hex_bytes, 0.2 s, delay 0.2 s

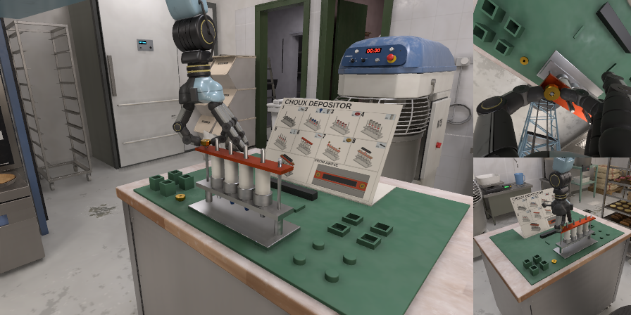R -86 189 774, 5 100 -1, 98 -5 -17, 27, tips 0 -26 158, 30 100 175, 0 24 160, -30 104 173. Camera 1277, -1 28 96, 100 2 0

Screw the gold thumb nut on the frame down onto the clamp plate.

7FD8078038048442FDC158007CE7FF8008907A58008357F38008827A9
